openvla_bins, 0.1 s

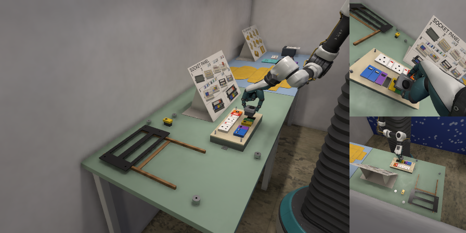R 346 -42 1033, -1 90 43, -82 -26 52, 24, tips 13 20 124, 14 73 125, 7 45 63, -10 43 56, -22 41 51. Base. Camera 599, -4 -87 -48

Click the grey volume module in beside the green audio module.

132 127 136 131 127 125 24 128 128 128 128 128 128 128 128 128 128 128 128 128 128 128 128 128 128
